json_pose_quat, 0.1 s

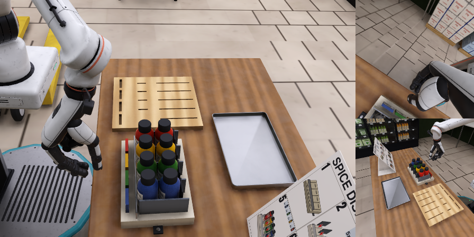R 419 -463 972, 41 -2 -91, -91 -12 -40, 14, tips 23 49 177, 30 84 178, 6 84 178, -14 57 94, -30 55 85. Base. Camera 586 -1061 1644, 4 76 -65, 100 -1 6
{"arm": {"position": [0.419, -0.463, 0.972], "rotation": [0.130, -0.731, 0.649, -0.165], "gripper": 0.014, "thumb": [0.023, 0.049, 0.177], "index": [0.030, 0.084, 0.178], "middle": [0.006, 0.084, 0.178], "ring": [-0.014, 0.057, 0.094], "little": [-0.030, 0.055, 0.085]}, "base": [0.000, 0.000, 0.000]}

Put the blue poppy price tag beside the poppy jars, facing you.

{"arm": {"position": [0.407, -0.432, 0.992], "rotation": [0.130, -0.731, 0.649, -0.166], "gripper": 0.037, "thumb": [0.022, 0.035, 0.177], "index": [0.034, 0.098, 0.178], "middle": [0.009, 0.098, 0.178], "ring": [-0.014, 0.057, 0.093]}}
